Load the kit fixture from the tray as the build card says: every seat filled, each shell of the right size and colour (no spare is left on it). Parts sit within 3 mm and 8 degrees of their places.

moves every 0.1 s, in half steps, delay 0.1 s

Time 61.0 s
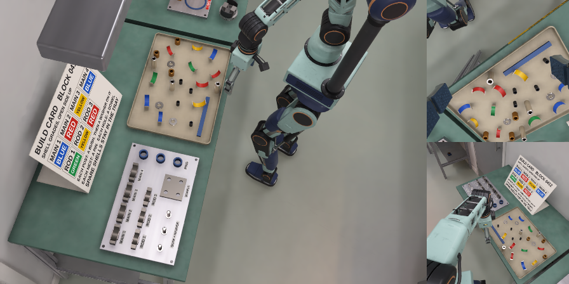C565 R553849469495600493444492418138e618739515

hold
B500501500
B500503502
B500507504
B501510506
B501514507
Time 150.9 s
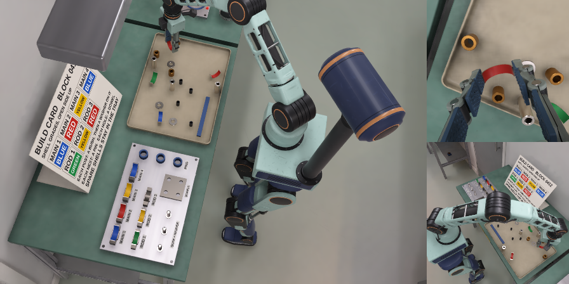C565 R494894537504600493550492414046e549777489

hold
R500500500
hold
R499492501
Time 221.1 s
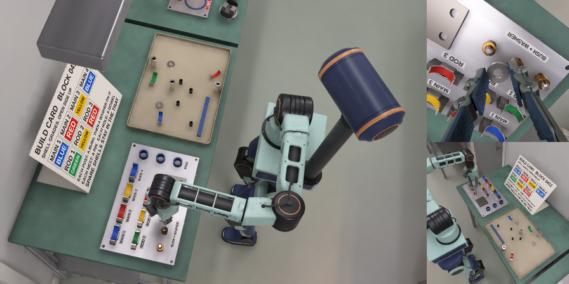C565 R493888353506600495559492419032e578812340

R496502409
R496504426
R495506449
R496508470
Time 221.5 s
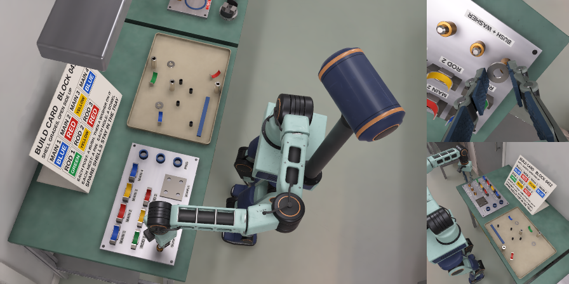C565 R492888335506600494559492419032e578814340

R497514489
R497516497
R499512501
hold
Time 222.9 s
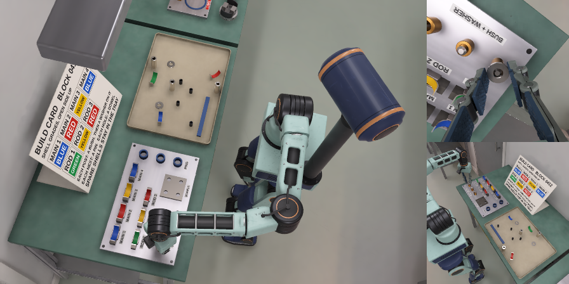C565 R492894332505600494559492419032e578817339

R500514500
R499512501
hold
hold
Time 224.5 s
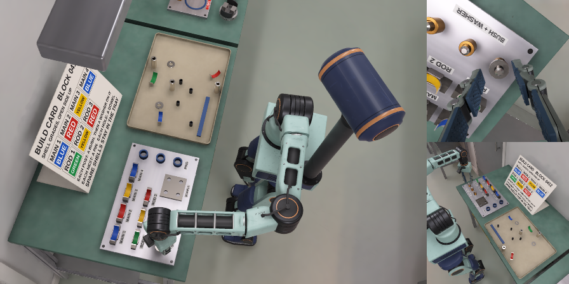C565 R492892333506600494559492419045e578817339

R496490551500498500500
R495498578
R494498595500496500500e489496503
R494498606e482498504
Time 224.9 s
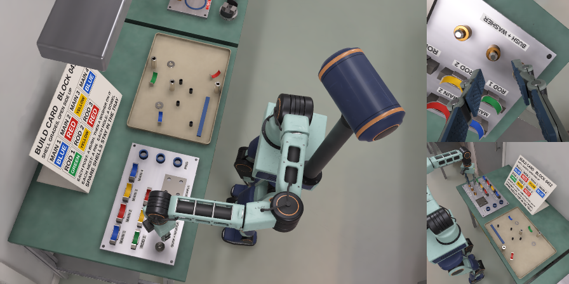C565 R491889346506600493560491420045e577813340

R494500609500496500500e477496505
R494500609503496500500
R495500607503496500500
R494500606501496499500
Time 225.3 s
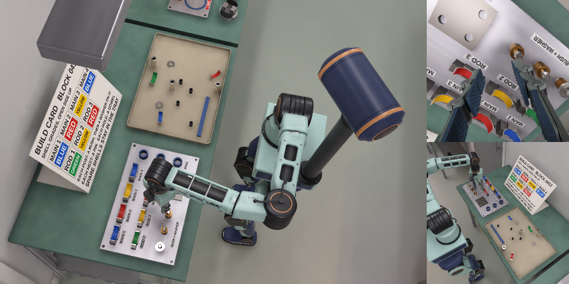C565 R490889370506600493562491422045e572812341

R491502606501496499500e449498516
R488500606e447500518
R491500606501496501500e442500523
R495498607e440496527
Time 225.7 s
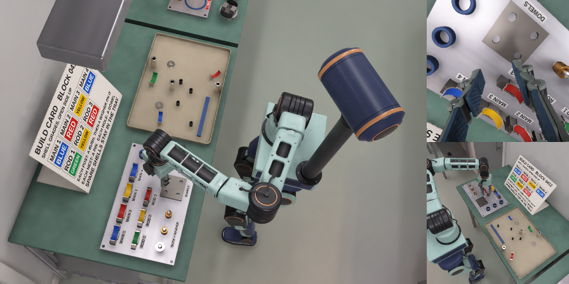C565 R488889393506600493564491424045e561810345

R497500609500496500500e440492530
R497500606501496499500e436492537
R497502609503496500500e434496541
R497502609e433500546
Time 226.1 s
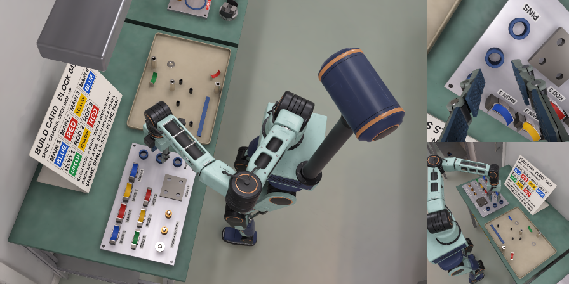C565 R487889416506600493567491426045e547808352

R498502610501496501500e430500554
R498502613e430502560
R497500612500496500500e431500567
R494496612e434498572
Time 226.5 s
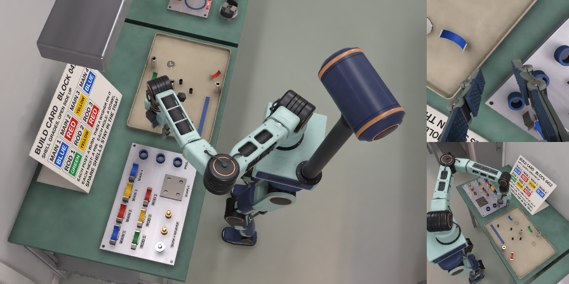C565 R487890440506600493569491428045e532808364

R491494612503496500500e438498580
R488496606503496500500e445500578
R490502596501496501500e454502576
R493506576e465506562
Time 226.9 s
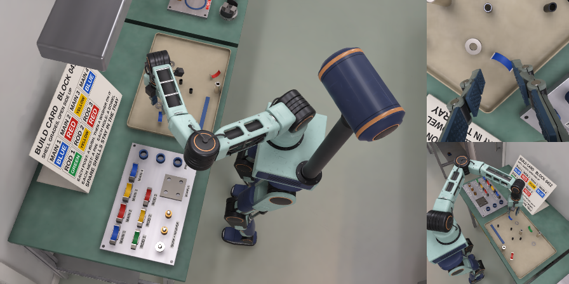C565 R485889464507600494571491430045e518808382

R496512554
R500530528
R501548510
R501546501
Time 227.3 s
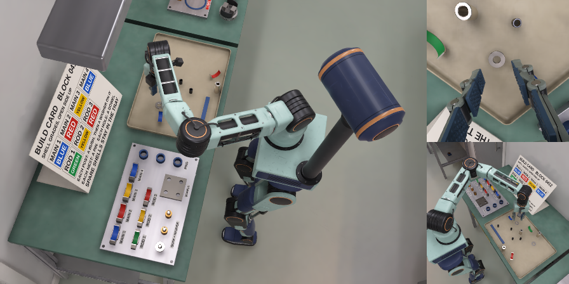C565 R485894474506600494572491431045e512809393

R497532500
R500518500
R500506500
hold
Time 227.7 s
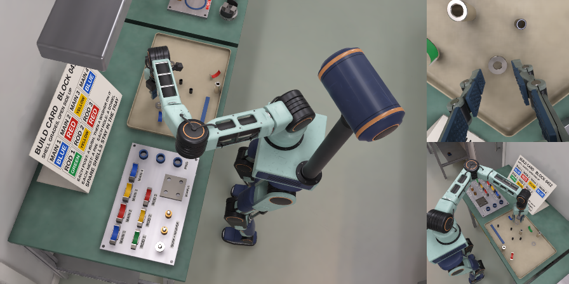C565 R485900474506600494571492430045e511813393

hold
R500514500
R500526500e497518500
R500530500e497520500
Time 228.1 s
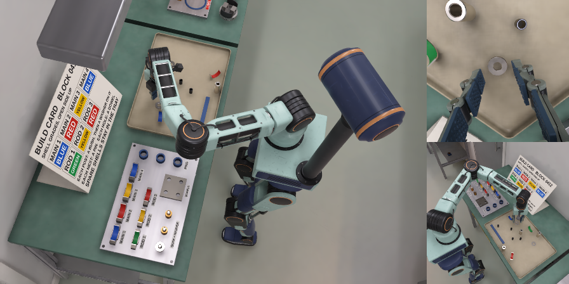C565 R485902474506600494571492430045e511813393

R499526499e497516503
R500522500e497514503
R499518501
R499512501
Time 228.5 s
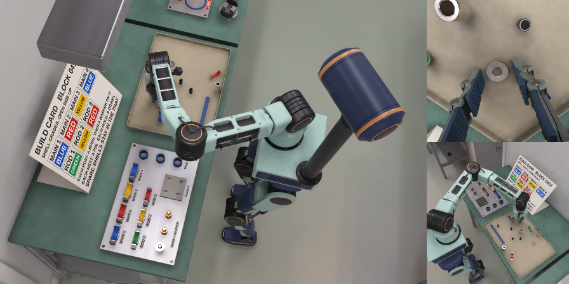C565 R485907474506600494571492430045e511817393

R500506500
R500506500
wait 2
R500506500500500500490
R500506500500500500490
R500506500500500500490
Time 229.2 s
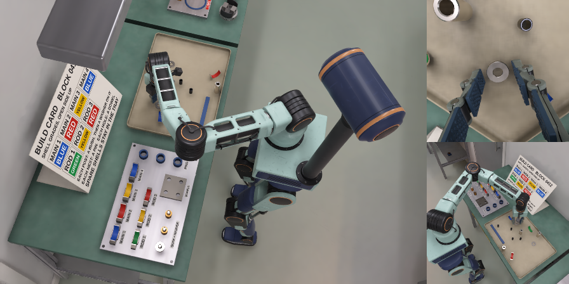C565 R484908474506600494571492430045e510818393

R499508501500498500490
R499506501500498500490
R500506500500500500468
hold
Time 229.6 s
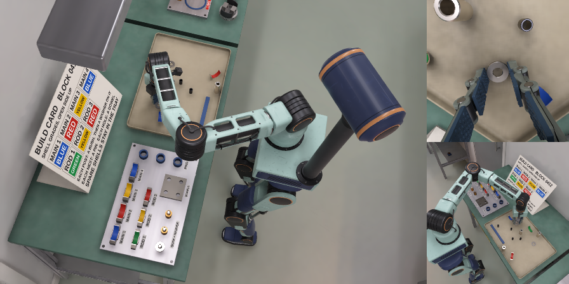C565 R484908474506600494572492431032e510818394

hold
R500502500
R500492500
R500476500
R501458499
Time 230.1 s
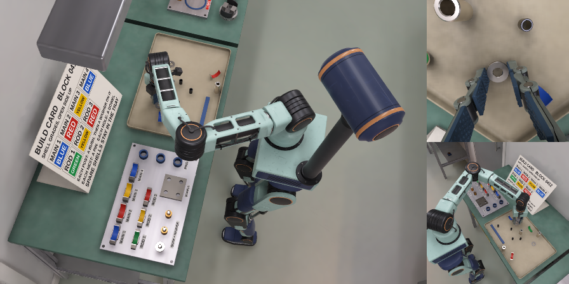C565 R484907474506600494572492431032e511817393

R501456499
R500466497e503490497
R500480497e501496499
R500492500
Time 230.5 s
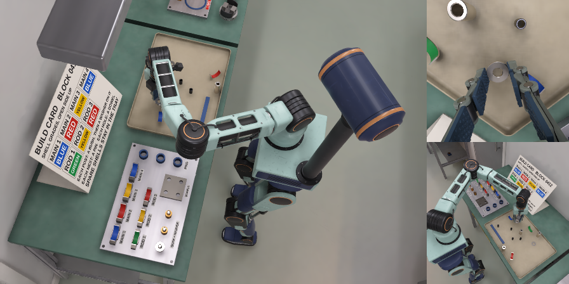C565 R485899474506600494572492431032e512813393

hold
hold
hold
R500486500
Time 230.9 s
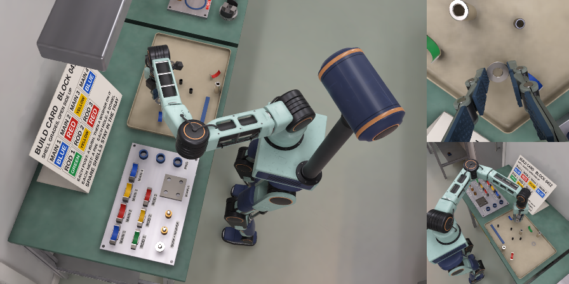C565 R485898474506600494572492431032e512812393

R499472499
R502458493
R502456482
R502466459e520488464
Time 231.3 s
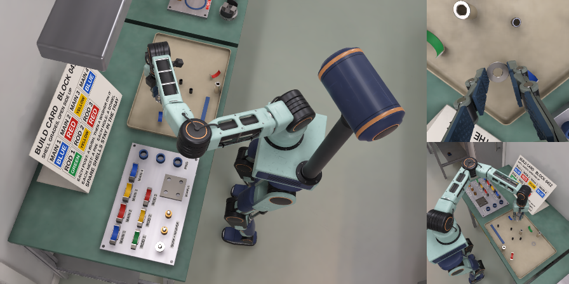C565 R485891473506600494572492431032e513809392

R504480435
R506494414
R504498401
R505500393e558502422
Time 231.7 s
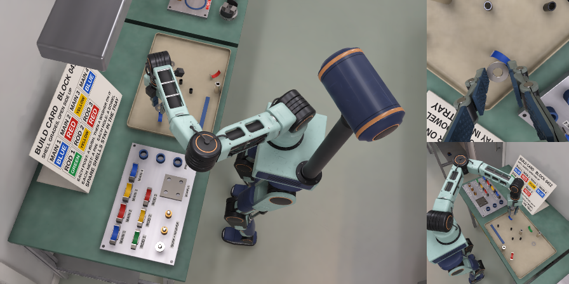C565 R486888458506600495572492431032e519807381

R505500387e563508422
R507500390e566502430
R509500391e569500436
R512502391e572500442
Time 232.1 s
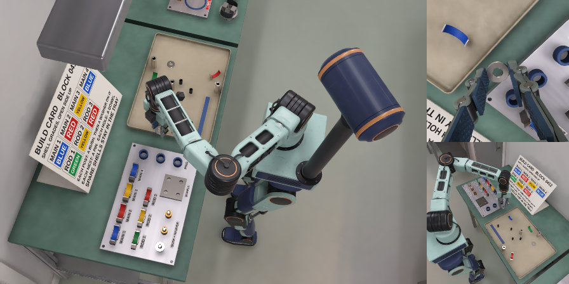C565 R487888434506600495572492431032e533807364

R513504393e573504446
R513502393e573506452
R512500397e571502459
R512498394e571500464
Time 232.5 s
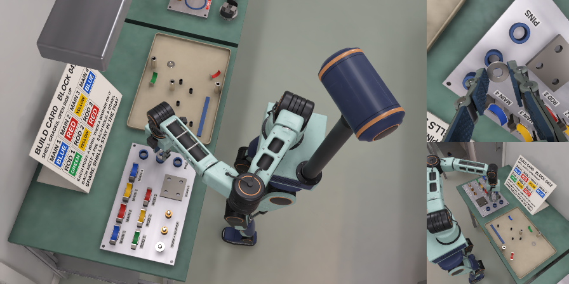C565 R489888410506600495572492431032e549808351

R512498388e570504469
R512500386e570508471
R513500387e563506478
R512496388e558504483
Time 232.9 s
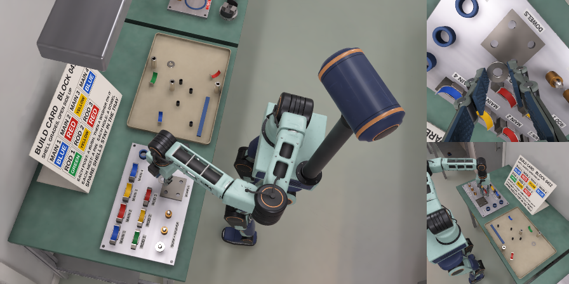C565 R492888386506600495572492431032e565810344

R509494388e551502487
R507494387e541502491
R507496393e534506492
R506498405
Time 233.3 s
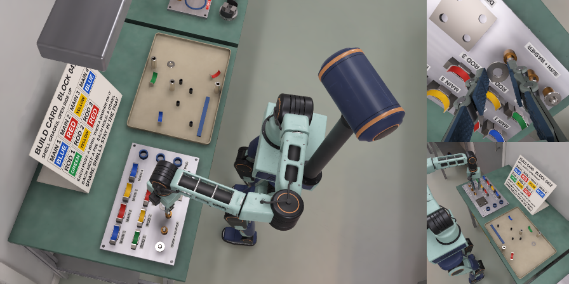C565 R494887362506600495572492431032e577811340

R504500424
R502506448
R502512470
R500518489
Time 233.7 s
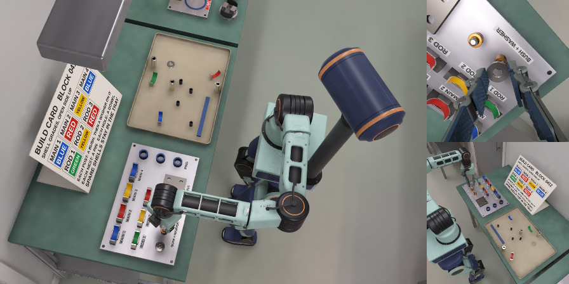C565 R495887348506600495572492431032e581812340

R500520497
R501514501
R500508503
hold
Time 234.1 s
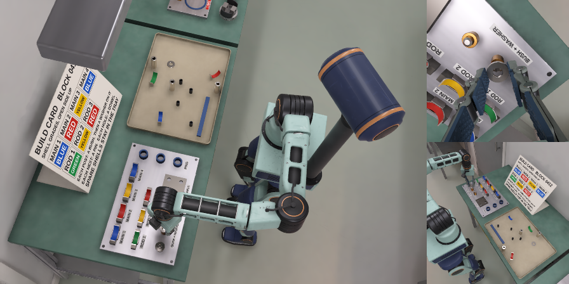C565 R495891347506600494572492431032e581813339

hold
hold
R500508500
R501516499
R500518500
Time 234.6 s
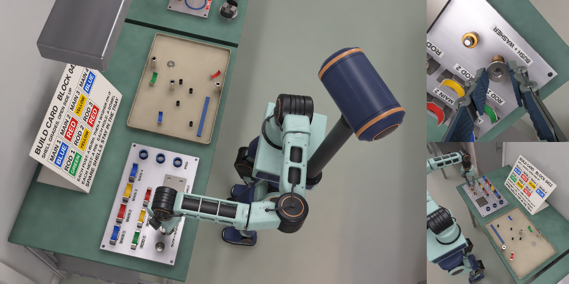C565 R495892347506600494572492431032e581814339

R500516500e499516499
R500516500
R501516499
R503512500
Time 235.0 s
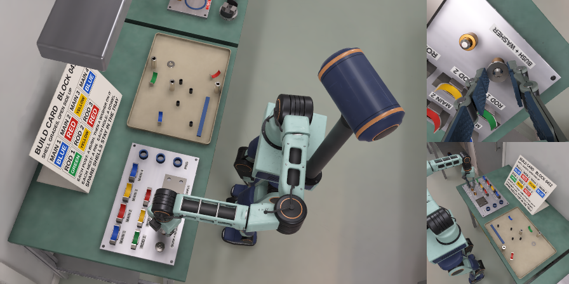C565 R495896347506600494572492431032e581817339

R501508501
R500506500
hold
hold
